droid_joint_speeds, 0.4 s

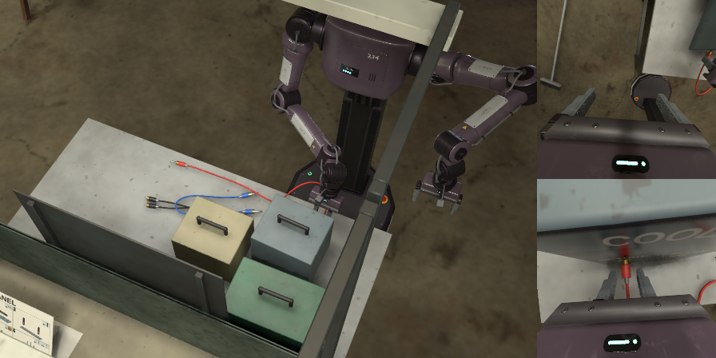R joints 17 6 -55 88 22 -78 38, 493 24 81, 42 -3 -91, -8 -100 -1, 36. L joints -32 119 30 111 -75 20 130, 429 363 329, 0 0 -100, 0 -100 0, 110. Torso joints 872. Base. Camera 1547 256 2046, -49 -20 -85, -38 92 0

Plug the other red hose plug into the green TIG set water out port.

[0.17, 0.24, -0.26, 0.55, 0.16, -0.44, 0.07, 0.68, -0.01, 0.00, 0.00, -0.01, 0.00, 0.00, 0.00, 0.00, 0.000, 0.000, 0.000, 0.000]
